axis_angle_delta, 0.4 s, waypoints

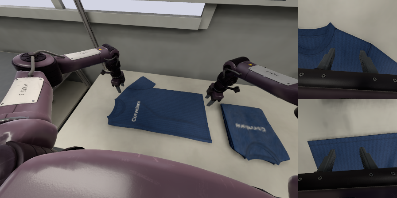R 591 -311 87, 1 0 -100, -100 -1 -1, 56. L 588 316 88, 2 0 -100, 100 1 2, 56. Base. Head 11 54. Camera 130 14 652, 57 11 -81, 19 -98 0

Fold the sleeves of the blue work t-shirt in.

right position: 1.2 0.0 -0.4; rotation: -0.75 -0.65 -0.06 0.2
left position: 1.2 0.0 -0.4; rotation: 0.92 -0.40 -0.05 0.2
base: 0.0 0.0 0.0
